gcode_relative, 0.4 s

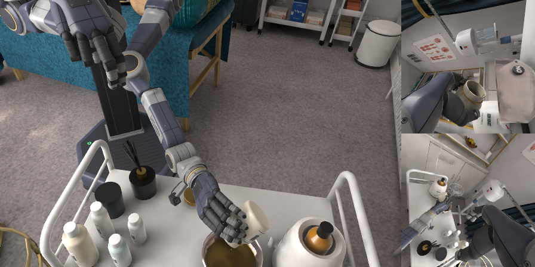R 574 -45 1013, 0 0 -100, 97 23 0, 80, tips 15 -1 125, 24 94 125, 7 94 126, -10 40 66, -22 40 59. L 798 142 715, 75 62 -21, -63 59 -50, 60, tips 19 -13 124, 22 -87 125, 4 -88 125, -12 -86 122, -27 -78 109. Camera 1054 -61 1287, -67 28 -69, 37 93 1

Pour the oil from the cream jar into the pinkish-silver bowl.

T1 G91 G1 X0.0 Y0.0 Z0.0 A0.0 B0.0 C0.0 S79.7
T2 G91 G1 X0.0 Y0.0 Z0.0 A0.0 B0.0 C0.0 S44.8
